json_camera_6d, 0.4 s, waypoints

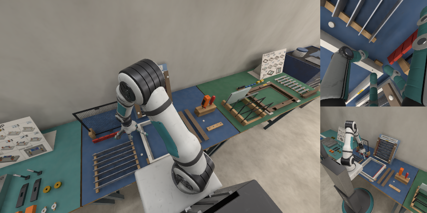R -213 194 880, -1 58 82, -12 -81 57, 49, tips 0 -32 147, 113 -37 129, 19 26 147, -19 26 147, -113 -37 129. Base. Camera 922, 0 -64 -76
{"arm": {"position": [-0.213, 0.194, 0.880], "rotation": [-0.993, 0.094, -0.077, -0.121, -0.810, 0.574], "gripper": 0.049, "thumb": [0.000, -0.032, 0.147], "index": [0.113, -0.037, 0.129], "middle": [0.019, 0.026, 0.147], "ring": [-0.019, 0.026, 0.147], "little": [-0.113, -0.037, 0.129]}, "base": [0.000, 0.000, 0.000]}

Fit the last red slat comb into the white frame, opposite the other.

{"arm": {"position": [-0.367, 0.204, 0.913], "rotation": [-0.929, 0.279, -0.242, -0.367, -0.774, 0.517], "gripper": 0.049, "thumb": [0.000, -0.032, 0.146], "index": [0.113, -0.037, 0.129], "middle": [0.019, 0.026, 0.147], "ring": [-0.019, 0.026, 0.147], "little": [-0.113, -0.037, 0.129]}, "base": [0.000, 0.000, 0.000]}
